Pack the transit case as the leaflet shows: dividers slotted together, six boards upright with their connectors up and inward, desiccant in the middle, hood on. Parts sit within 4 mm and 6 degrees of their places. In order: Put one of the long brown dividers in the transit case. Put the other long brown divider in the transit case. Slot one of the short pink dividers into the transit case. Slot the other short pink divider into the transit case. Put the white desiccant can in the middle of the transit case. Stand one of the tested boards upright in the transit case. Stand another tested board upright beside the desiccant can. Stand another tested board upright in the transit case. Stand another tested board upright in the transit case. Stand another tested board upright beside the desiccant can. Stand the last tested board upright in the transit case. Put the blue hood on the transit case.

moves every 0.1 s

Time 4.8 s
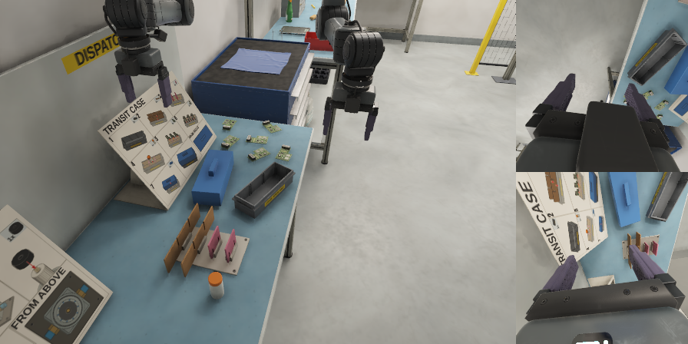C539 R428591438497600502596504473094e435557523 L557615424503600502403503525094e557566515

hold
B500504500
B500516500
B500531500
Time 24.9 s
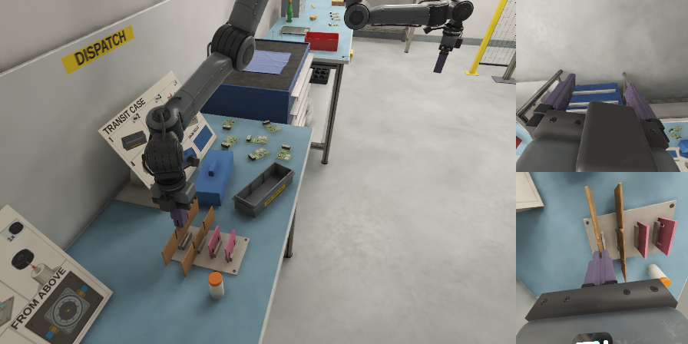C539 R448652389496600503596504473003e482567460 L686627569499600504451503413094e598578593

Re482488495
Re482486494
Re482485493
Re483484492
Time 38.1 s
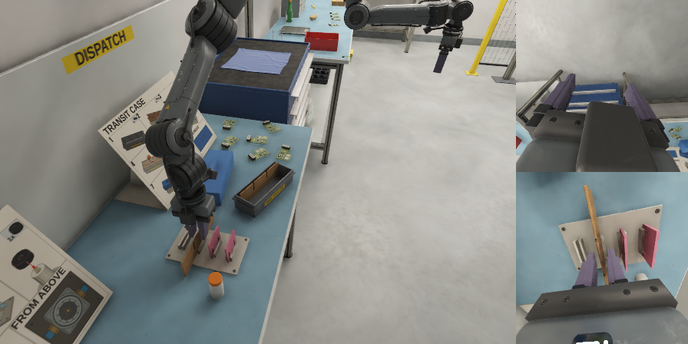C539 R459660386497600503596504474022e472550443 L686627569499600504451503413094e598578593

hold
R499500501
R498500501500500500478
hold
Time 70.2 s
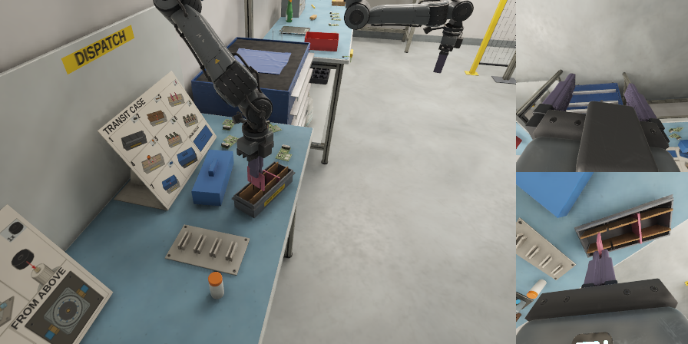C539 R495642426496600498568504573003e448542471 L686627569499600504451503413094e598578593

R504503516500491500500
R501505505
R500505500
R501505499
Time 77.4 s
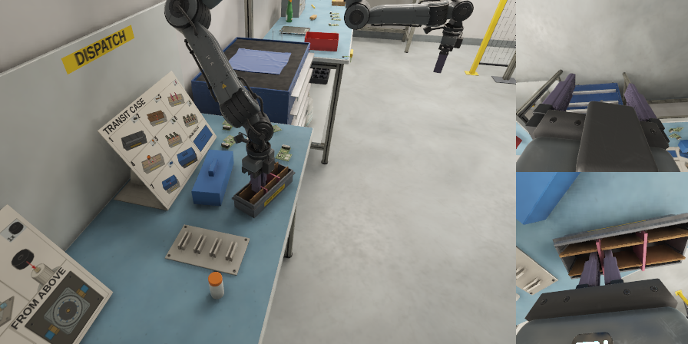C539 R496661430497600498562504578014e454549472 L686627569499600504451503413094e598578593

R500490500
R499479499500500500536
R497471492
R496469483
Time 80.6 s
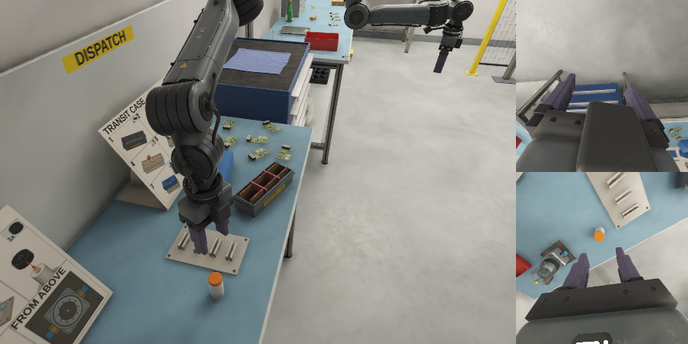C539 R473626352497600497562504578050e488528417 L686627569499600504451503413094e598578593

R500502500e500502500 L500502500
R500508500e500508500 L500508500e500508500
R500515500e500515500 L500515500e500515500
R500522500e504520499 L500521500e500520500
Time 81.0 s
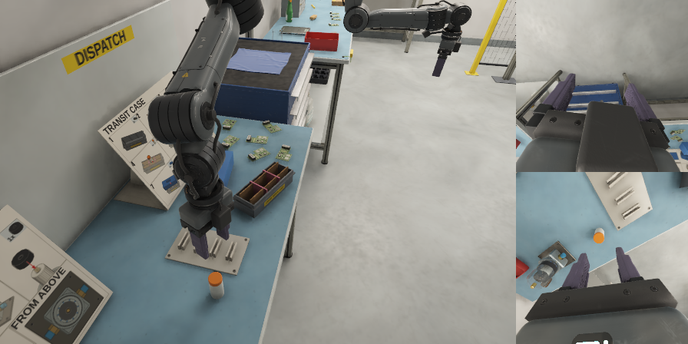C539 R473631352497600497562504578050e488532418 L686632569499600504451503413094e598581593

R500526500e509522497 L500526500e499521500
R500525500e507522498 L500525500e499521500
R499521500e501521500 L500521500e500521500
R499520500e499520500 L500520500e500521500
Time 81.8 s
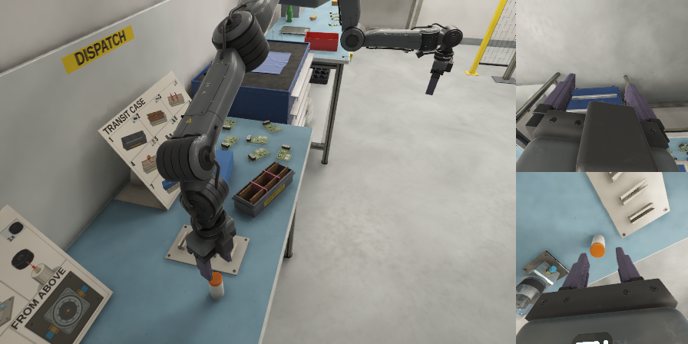C539 R473649352497600497562504578050e490551417 L686651569499600504451503413094e598600593

R500515499e492518502 L500514500e500520501
R500508500e490512503 L500507500
L500502500
hold
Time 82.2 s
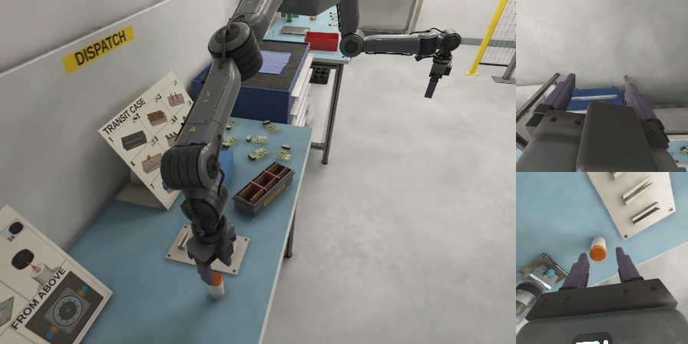C539 R472653352497600497562504578050e488556418 L686654569499600504451503413094e598606593

hold
hold
hold
hold
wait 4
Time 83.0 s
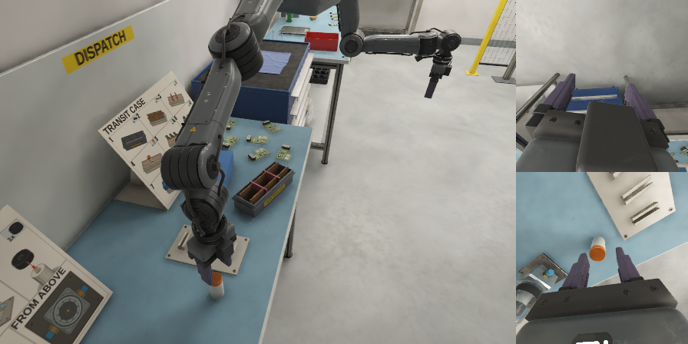C539 R473653352497600497562504578050e488556418 L686654569499600504451503413094e598606593

R500500499
R499500497e516496493
R498499494499500501500
R499500498500500500500
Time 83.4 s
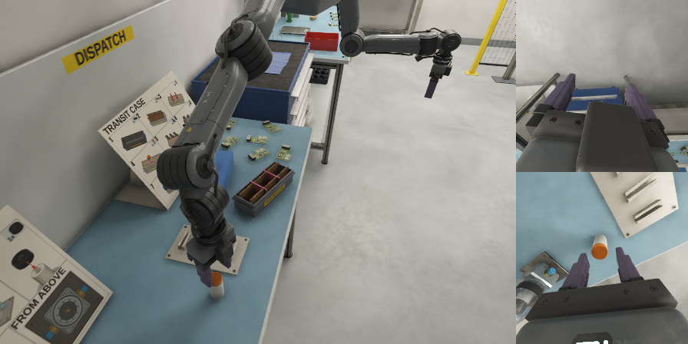C539 R472653350497600496562505578050e492555416 L686654569499600504451503413094e598605593

R498501500501500500500
R499501499
R500501498501499500500
R499500498e496499501
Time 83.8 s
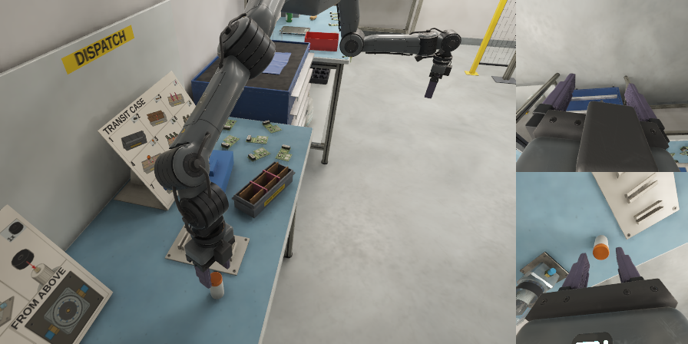C539 R472653350497600497562504579050e493553415 L686654569499600504451503413094e598606593

R499500499
hold
hold
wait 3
R499500500
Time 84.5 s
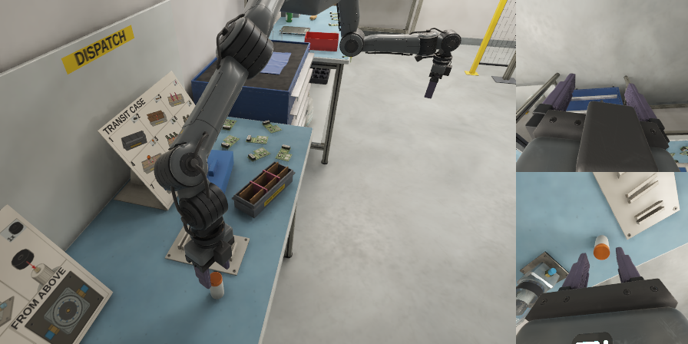C539 R472653350497600497561504579050e492553415 L686655569499600504451503413094e598605593

R498500500
hold
hold
hold
R500502500e500503500 L500503500e500504500
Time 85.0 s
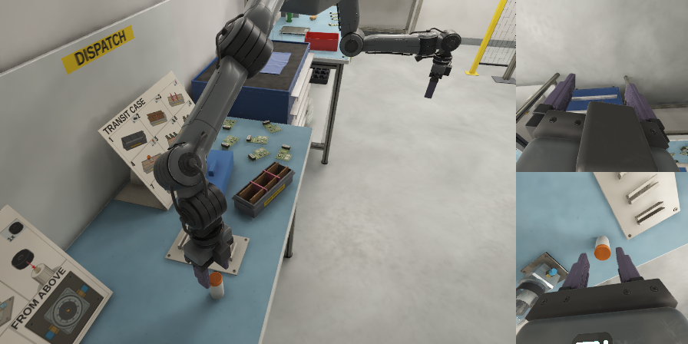C539 R471653350497600497561504579050e492553415 L686655569499600504451503413094e598605593

R500508500e500509500 L500509500e500510500
R500516500e500516500 L500515500e500516500
R500519500e500518500 L500518500e500519500
R500515500e500515500 L500515500e500516500
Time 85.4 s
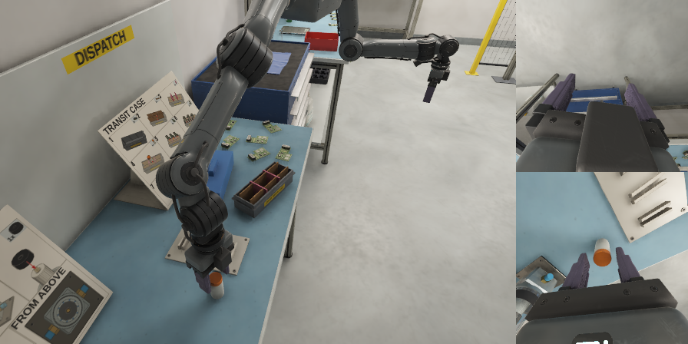C539 R471659350497600497561504579050e492559415 L686661569499600504451503413094e598611593

R500506499 L500507500
hold
hold
hold
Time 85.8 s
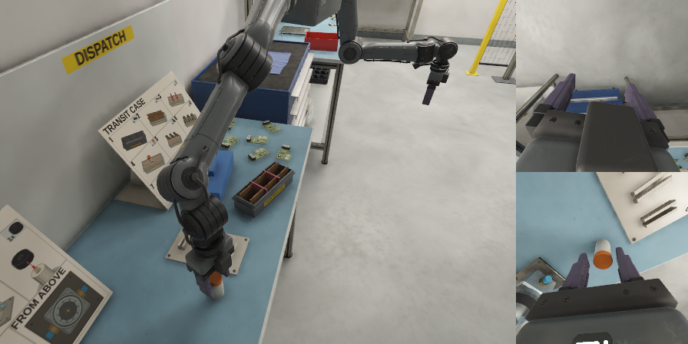C539 R471661350497600497561504579050e492561415 L686662569499600504451503413094e598613593

R500501501
R500501500500501500495
R500500500
hold
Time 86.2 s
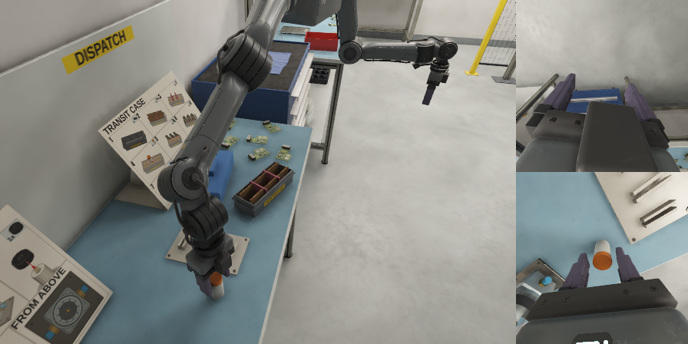C539 R471661350497600497562504578050e492561415 L686662569499600504451503413094e598613593

hold
R500500500500499500495
hold
R500500500500500500495
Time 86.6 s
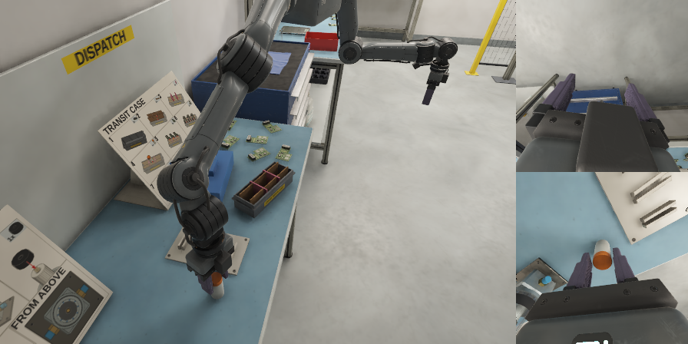C539 R471661350497600497562504579040e492561415 L686662569499600504451503413094e598613593

hold
R500500500500500500495
hold
R500500500500500500495
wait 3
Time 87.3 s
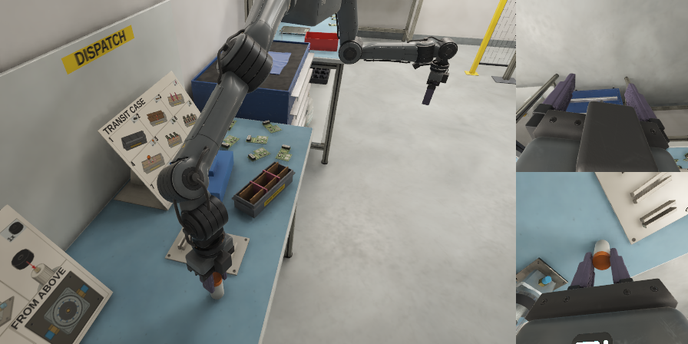C539 R471661350497600497562504579031e492561415 L686662569499600504451503413094e598613593

R500499500 L500499500
R500494500e500495500 L500494500e500495500
R500487500e500487500 L500487500e500488500
R500481500e500481500 L500481500e500481500
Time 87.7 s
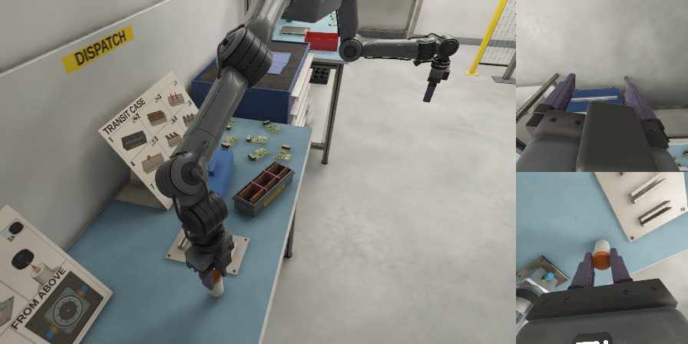C539 R471657350497600497562504579031e492558415 L686658569499600504451503413094e598611593

R500477500e499478500 L500477500e500479500
R500474500e499478500 L500474500e501479501
R500476500e499479500 L500477500e501480501
R500479500e500480500 L500480500e500480500
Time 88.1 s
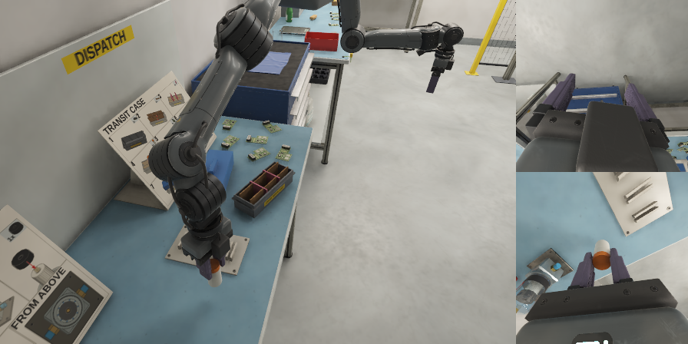C539 R471646350497600497562504579031e492549415 L686648569499600504451503413094e598601593

R500481501e500480500 L500481500e500480499
R500480501e500480500 L500480499e500480500
R501479500e500480500 L500479499e500480500
R500480500e500480500 L500480500e500480500
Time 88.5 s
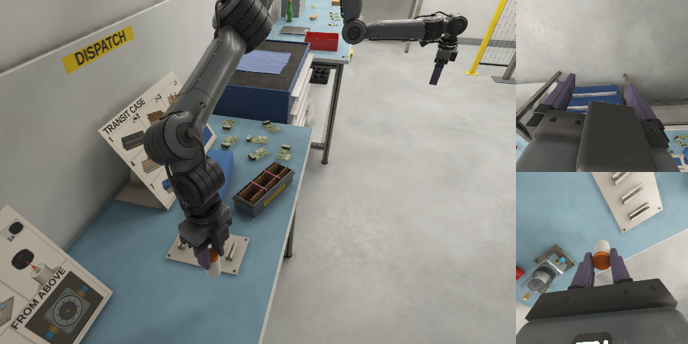C539 R471637350497600497562504579031e492540415 L686638569499600504451503413094e599593593

R500481500e500480500 L500482500e500480500
R500481500e500480500 L500481500e500480500
R500480500e500479500 L500480500e500480500
R500484500e501480500 L500484500e499480500
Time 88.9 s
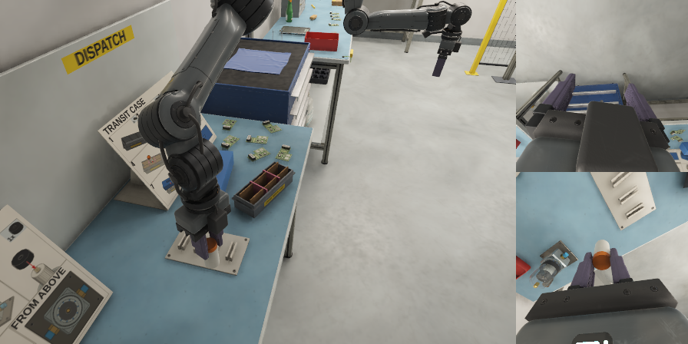C539 R471629350497600497562504579031e492531415 L686630569499600504451503413094e599584593

R500491500e501485500 L500491500e499484499
hold
R500500500
hold
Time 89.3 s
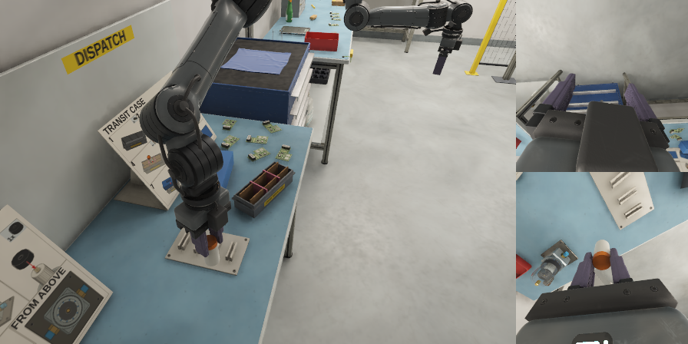C539 R471628350497600497562504579031e492527415 L686629569499600504451503413094e598579593

hold
hold
R499499501
R500498503
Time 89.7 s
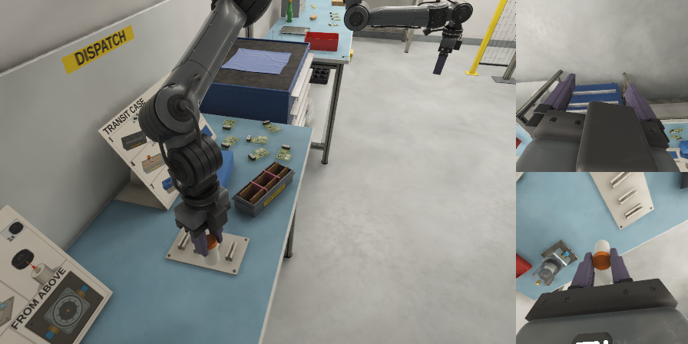C539 R471627350497600497562504579031e492527415 L686629569499600504451503413094e598580593

R500497502499500501500e489508507
R503499506500500500500
R505503514e472506515
R506503516
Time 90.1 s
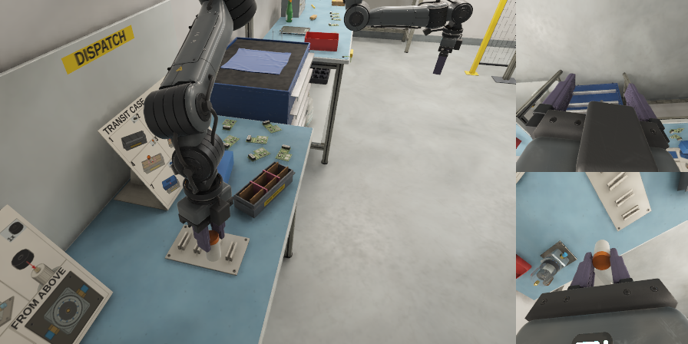C539 R472627354496600497562505579031e484531419 L686629569499600504451503413094e598580593

R506503518
R506502517
R507501518
R510503526501500500500
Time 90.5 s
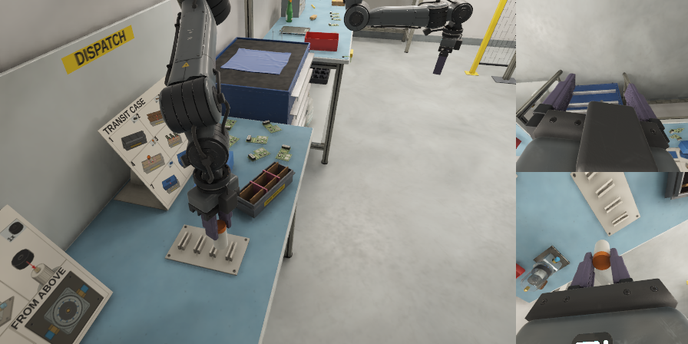C539 R475628362496600497562504579031e471531427 L686629569499600504451503413094e598580593

R512505536
R514506541
R515506542
R516507541
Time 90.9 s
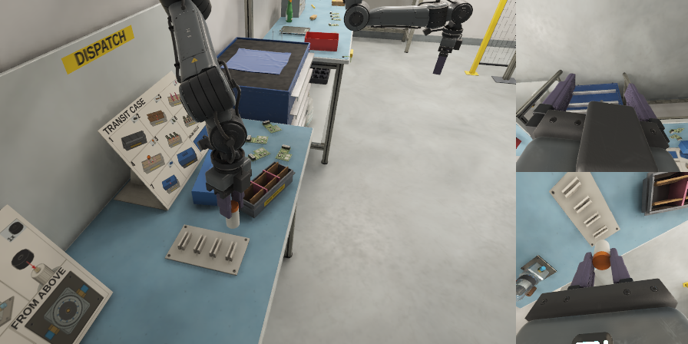C539 R482631380496600498562504579031e460535440 L686629569499600504451503413094e598580593

R515508542
R515508543
R514507542
R515507542
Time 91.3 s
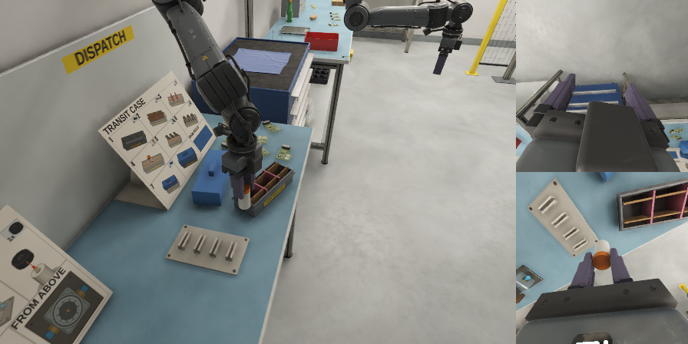C539 R488634399496600498562504578031e453538453 L686629569499600504451503413094e598580593

R516507543e492511530
R516506543
R515506543
R514506541
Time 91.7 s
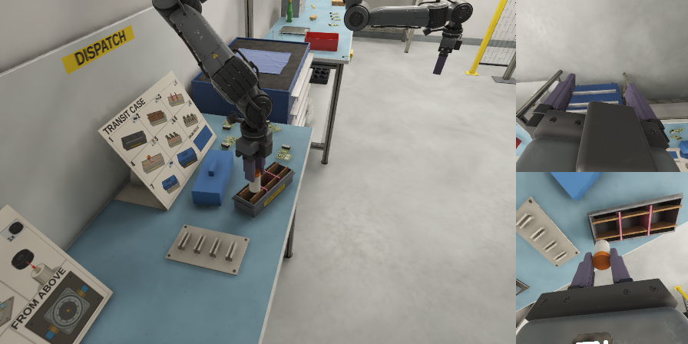C539 R494637418496600498562504579031e449542466 L686629569499600504451503413094e598580593

R514507541
R515507541
R515507540
R511506527
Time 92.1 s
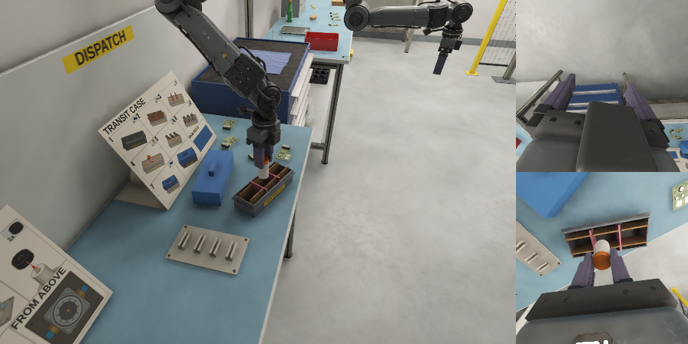C539 R501640436496600498562504579031e448544476 L686629569499600504451503413094e598580593

R504505511
R500505501
R499505499
R499505500
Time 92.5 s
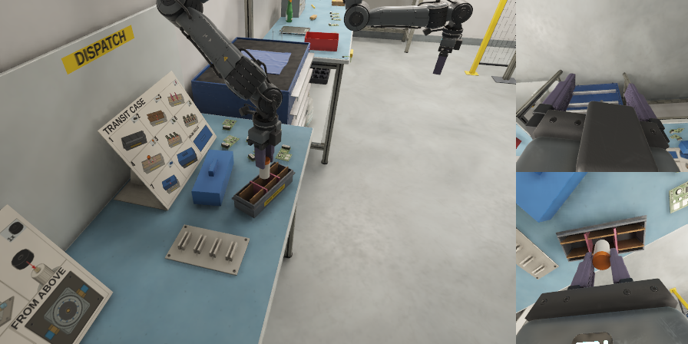C539 R501642437496600498562504579031e448545478 L686629569499600504451503413094e598580593

R500505500
hold
R500501500
hold
hold
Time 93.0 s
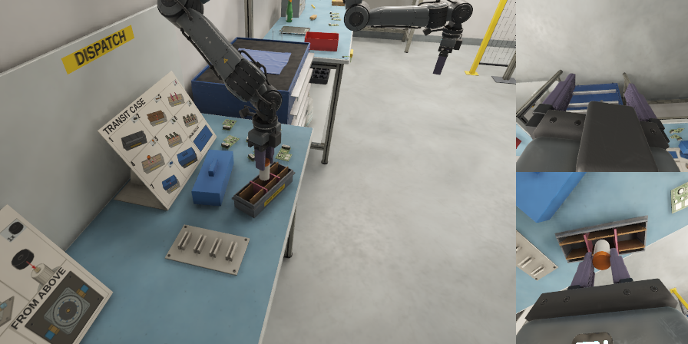C539 R501644437496600498562504579031e449546478 L686629569499600504451503413094e598580593

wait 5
R501501499
R502503498
R502505498
R501507499
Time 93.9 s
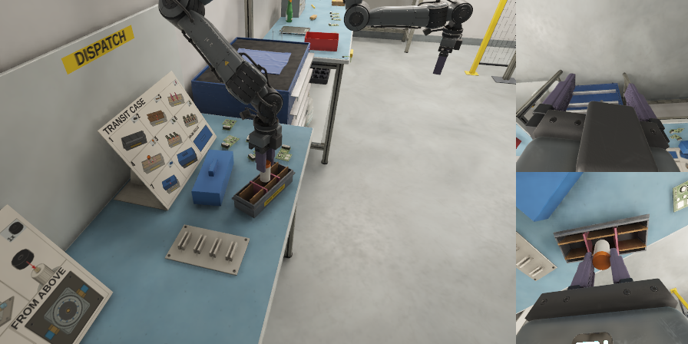C539 R501645436496600498562504579031e449547478 L686629569499600504451503413094e598580593

R500507500
R500507500
R500509500
R501511500
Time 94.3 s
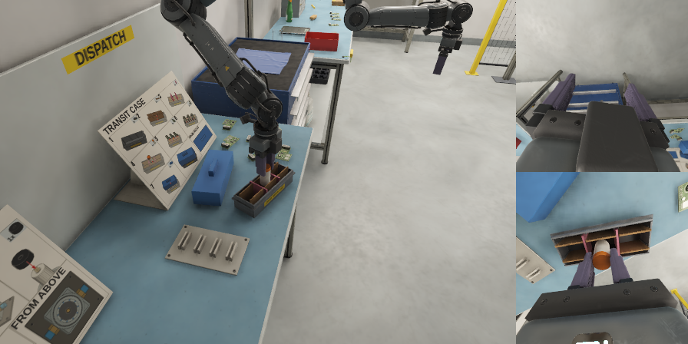C539 R501649436496600498562504579031e450548478 L686629569499600504451503413094e598580593

R500511501
R499511501
R499511500
R500511499
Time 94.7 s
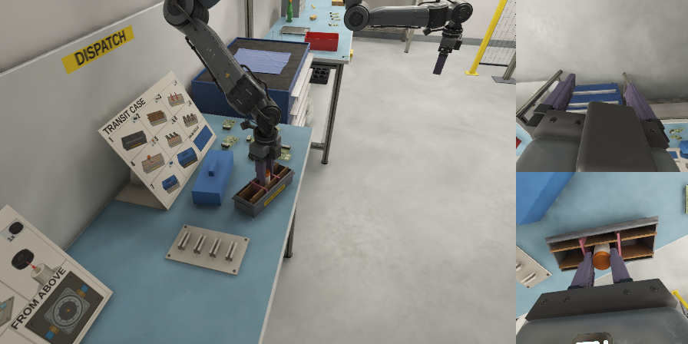C539 R501654436496600498562504579031e452550478 L686629569499600504451503413094e598580593

R500511500
R500511501
R500508500
R500505499
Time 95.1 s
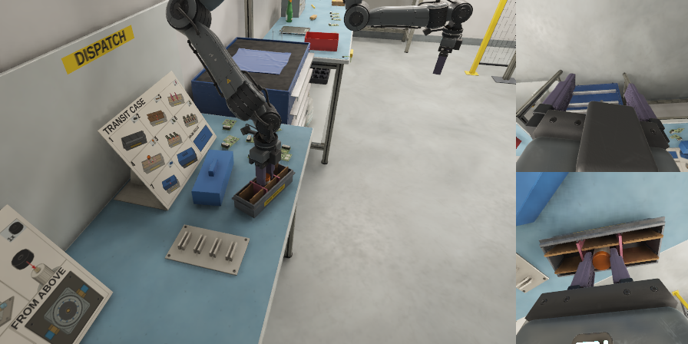C539 R501658436496600498562504579031e453552478 L686629569499600504451503413094e598580593

R500504500
R500504500
R501503500
R501503500
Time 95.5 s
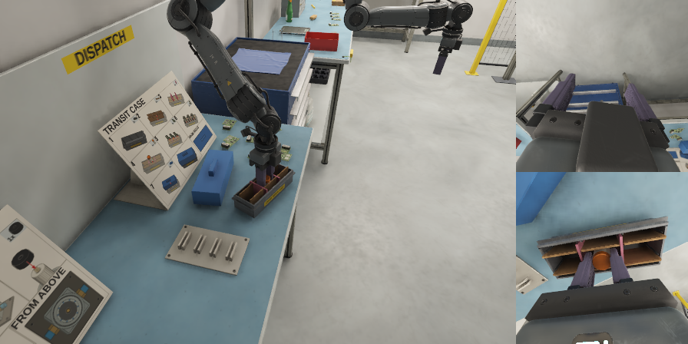C539 R501660436496600498562504579031e454552478 L686629569499600504451503413094e598580593

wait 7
R500501501
R500500501500500500514
R500500501500500500507
hold
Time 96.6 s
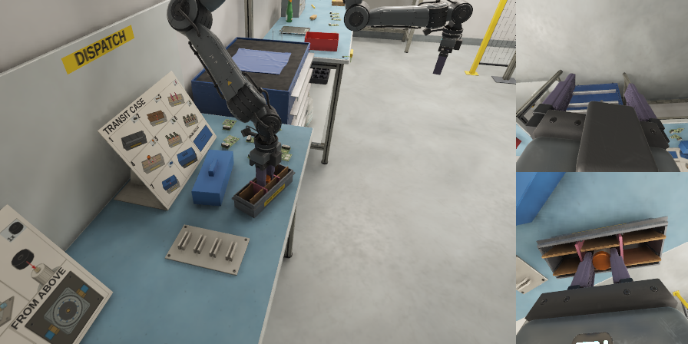C539 R502660436496600498562504579031e454552478 L686629569499600504451503413094e598580593

hold
hold
hold
hold
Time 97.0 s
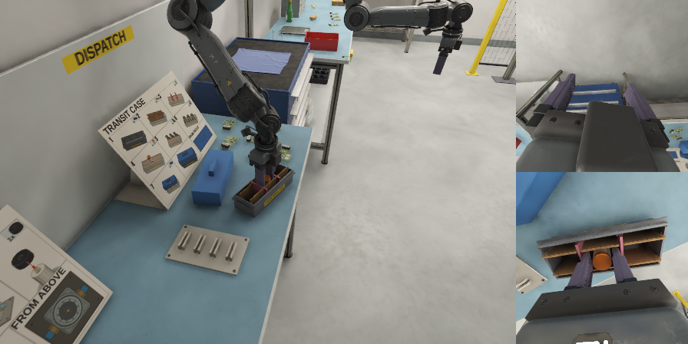C539 R501660436496600498562504579038e454552478 L686629569499600504451503413094e598580593

hold
R500493500
R499487500
R499485500
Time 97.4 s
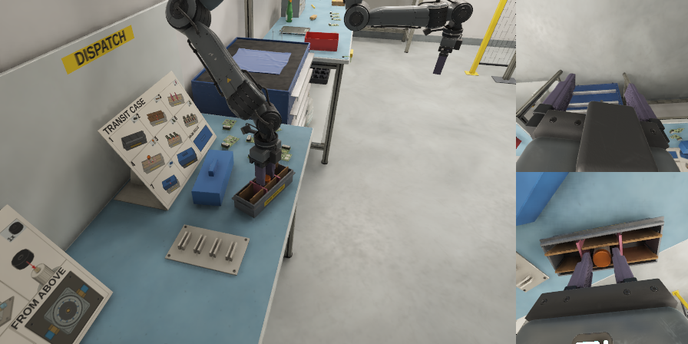C539 R501657436496600498562504579038e453551478 L686629569499600504451503413094e598580593

R500487500
R501492499e494489487
Re492482472
Re493478466
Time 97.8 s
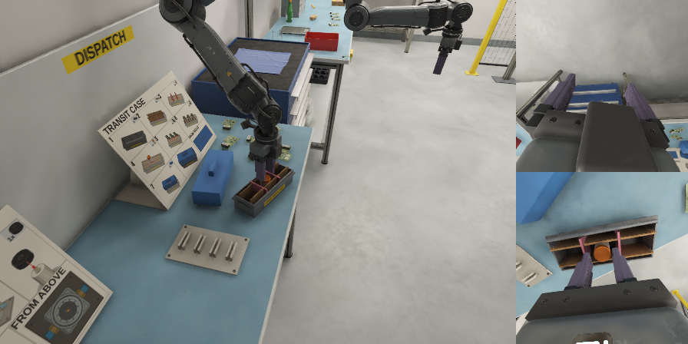C539 R502653436496600498562504579038e450546472 L686629569499600504451503413094e598580593

Re496478465
Re499478465
Re502478465
R500500500e505479465
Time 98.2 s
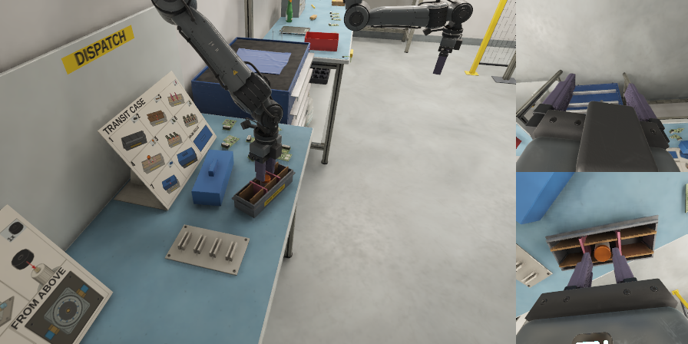C539 R502653436496600498562504579038e450537457 L686629569499600504451503413094e598579593

Re507480465
Re510481466
Re513481468
Re515483470
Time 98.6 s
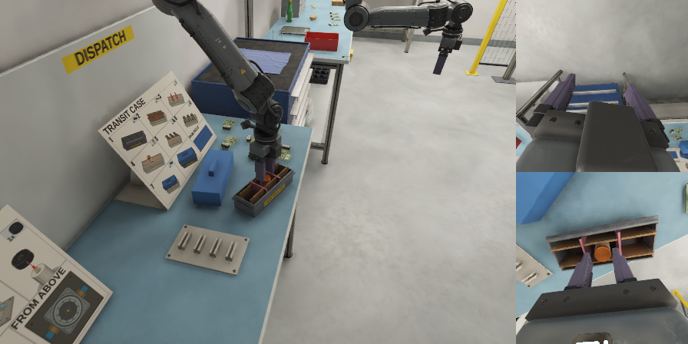C539 R501653436496600498562504579038e455528442 L686629569499600504451503413094e598580593

R500500500e516485473
Re517487475
Re517488478
Re516490480
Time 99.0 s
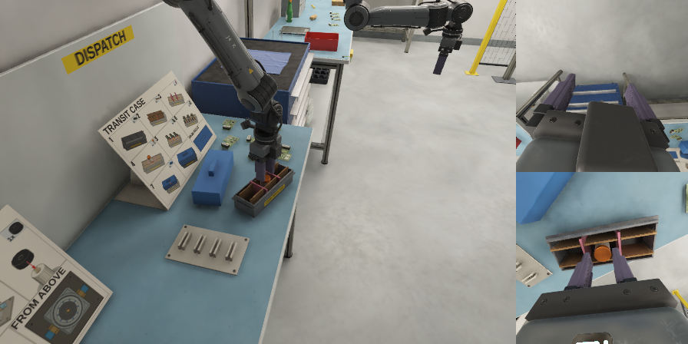C539 R501653436496600498562504579038e462523431 L686629569499600504451503413094e598579593

Re514492483
Re513493486
Re512494488
Re511495490 L500500500
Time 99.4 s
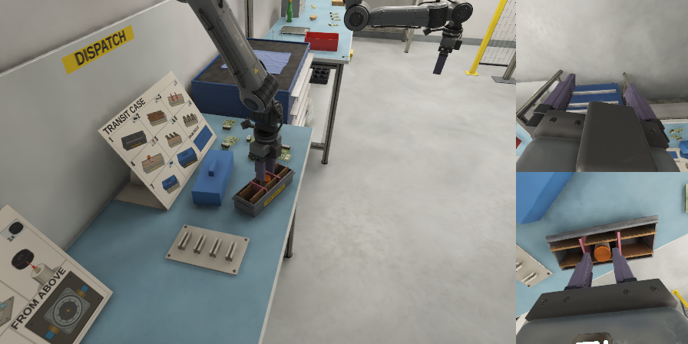C539 R501653436496600498562504579038e468520425 L686629569499600504451503413094e598580593

Re510496492
R500500500e509496493
R500498501500500500508
R499486505
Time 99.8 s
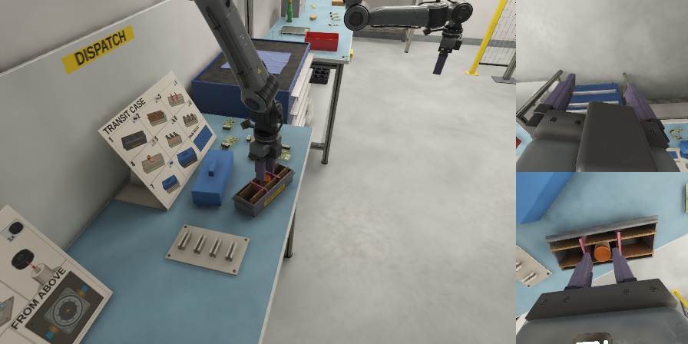C539 R502653436497600498562504578038e472518421 L686629569499600504451503413094e598579593

R497477513
R495483524500497499500
R492495536499494499500
R490500543499492499500
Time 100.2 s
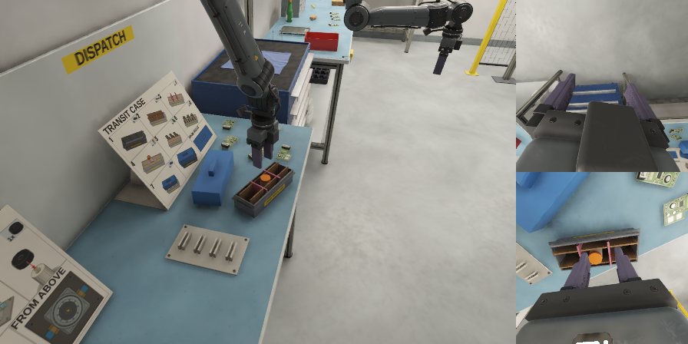C539 R499646446497600497558504581046e472513420 L686629569499600504451503413094e598579593

R490500544499492498500
R490500544499493498500e492514509
R489500544499493498500
R490500543499492498500
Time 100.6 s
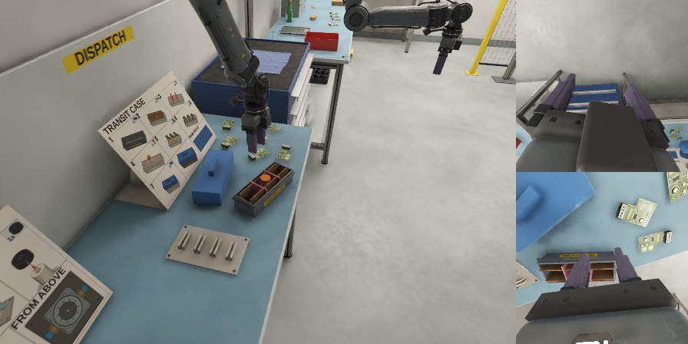C539 R494646465500600495548504587046e468519424 L686629569499600504451503413094e598580593

R488500544500492499500
R489501543499493499500
R490501543499493498500
R489501543499492498500
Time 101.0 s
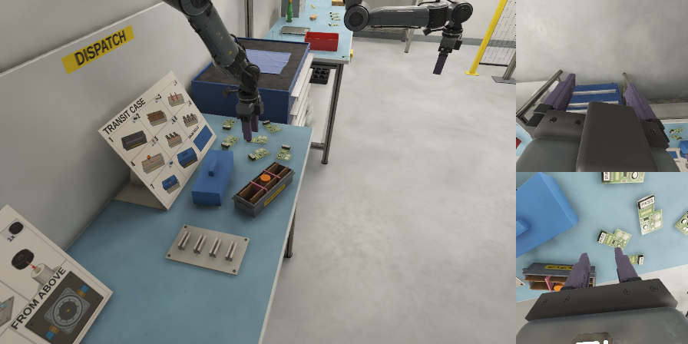C539 R489647484503600495538504592046e461528434 L686629569499600504451503413094e598580593

R489500542499492498500
R489500543500492498500
R489500540500493499500
R494500524499496499500
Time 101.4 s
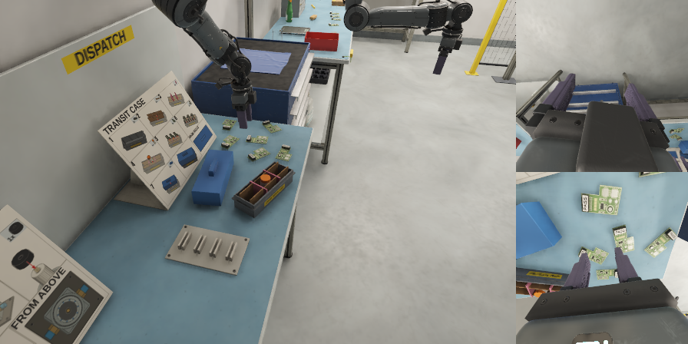C539 R484647502506600495527503596046e455536447 L686629569499600504451503413094e598580593

R498500508
hold
hold
hold
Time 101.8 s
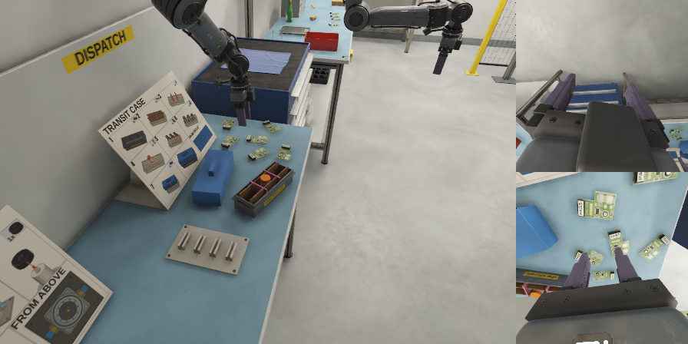C539 R484647504507600494526504596046e454537449 L686629569499600504451503413094e598580593

hold
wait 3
R501508504499499495500
R502515508497498489500
R502516511497498486500
